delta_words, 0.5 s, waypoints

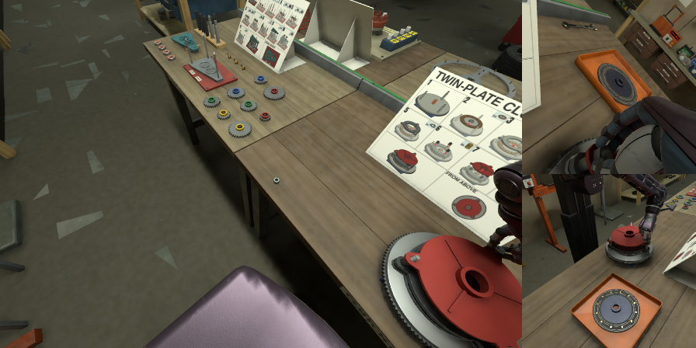R 502 453 128, -1 100 0, 74 0 -67, 11, tips 12 27 104, 20 49 105, 5 52 105, -8 36 47, -18 36 43. Base. Head 50 55. Camera 1428, 0 82 57, 100 0 0

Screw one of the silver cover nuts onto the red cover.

R right 0 tipaway 0 open 17t501491500i500510500m500508500r500499503l500499502 B500500500
